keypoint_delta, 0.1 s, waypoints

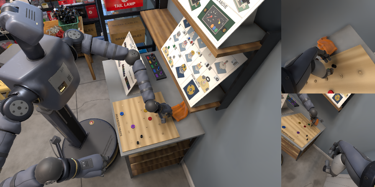R -178 730 164, 0 100 0, 93 0 37, 11, tips 17 28 107, 17 66 108, 6 43 74, -10 40 66, -21 39 60. L 155 1020 543, 0 100 0, -88 0 -47, 27, tips 15 -26 125, 24 -68 125, 6 -68 125, -10 -40 66, -21 -39 59. Base. Camera 1082, -1 81 58, 100 1 0

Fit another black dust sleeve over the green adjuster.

R498500500498500497506500501t500500500i500500500m500500499r500500500l500500499 L500529500496501499504501503t500500500i500500500m500501500r500500499l501500500 B500500500
